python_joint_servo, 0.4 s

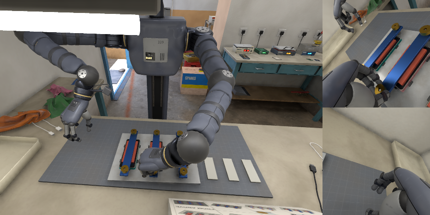R joints 107 54 -122 124 49 -74 103, 506 -252 100, 0 0 -100, 92 -40 0, 38, tips 15 20 124, 23 73 125, 7 73 125, -10 40 66, -22 39 60. L joints 76 9 -76 40 110 -81 -85, 621 30 61, 0 -2 -100, 34 94 -2, 10, tips 30 -34 123, 23 -66 126, 4 -53 122, -10 -42 56, -22 -42 51. Torso joints 656. Base. Camera 899 58 533, -80 -2 -60, -4 100 2
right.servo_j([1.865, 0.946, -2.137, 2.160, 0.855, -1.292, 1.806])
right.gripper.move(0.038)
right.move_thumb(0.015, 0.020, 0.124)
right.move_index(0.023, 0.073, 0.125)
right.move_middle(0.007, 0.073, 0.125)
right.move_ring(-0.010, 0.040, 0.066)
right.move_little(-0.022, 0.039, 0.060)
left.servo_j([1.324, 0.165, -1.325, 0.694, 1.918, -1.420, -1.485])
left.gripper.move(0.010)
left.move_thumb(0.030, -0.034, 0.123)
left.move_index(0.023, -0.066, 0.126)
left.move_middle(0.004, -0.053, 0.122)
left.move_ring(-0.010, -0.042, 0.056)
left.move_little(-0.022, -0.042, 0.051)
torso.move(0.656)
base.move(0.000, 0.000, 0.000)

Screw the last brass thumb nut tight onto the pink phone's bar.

right.servo_j([1.865, 0.947, -2.137, 2.160, 0.855, -1.290, 1.806])
right.move_thumb(0.014, 0.020, 0.124)
right.move_index(0.023, 0.074, 0.125)
right.move_middle(0.007, 0.074, 0.125)
right.move_ring(-0.010, 0.041, 0.066)
right.move_little(-0.021, 0.039, 0.060)
left.servo_j([1.330, 0.147, -1.331, 0.669, 1.914, -1.461, -1.535])
left.gripper.move(0.000)
left.move_thumb(0.010, -0.067, 0.106)
left.move_index(0.020, -0.041, 0.116)
left.move_middle(0.006, -0.048, 0.120)
left.move_ring(-0.011, -0.042, 0.057)
left.move_little(-0.021, -0.041, 0.051)
